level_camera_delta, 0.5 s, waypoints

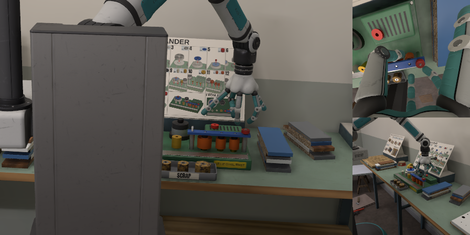R 235 535 1699, 0 100 0, 37 0 -93, 57, tips 0 -37 146, 113 -36 129, 22 29 146, -21 30 147, -113 -36 129. Base. Camera 646, 2 31 95, 100 -5 0

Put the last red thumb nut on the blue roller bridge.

R470502534500375500500t500499500i499500500m500500500r501500500l500500500 B500500500
